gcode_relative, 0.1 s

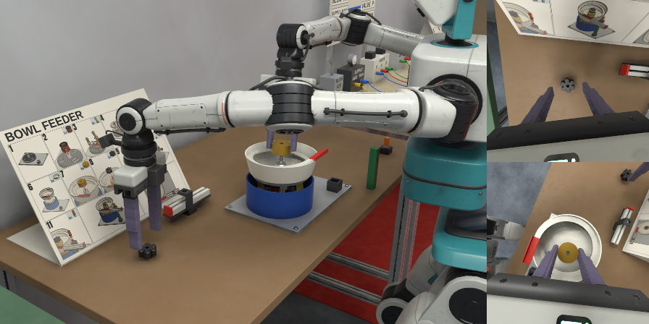R 420 125 164, -2 25 -97, 100 9 0, 48. L 591 468 56, 0 0 -100, 7 -100 0, 70. Base. Camera -3 1279 640, 38 -84 -39, -91 -42 0

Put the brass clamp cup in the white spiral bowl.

T1 G91 G1 X-0.6 Y1.4 Z-3.8 A0.1 B0.1 C0.0 S37.5
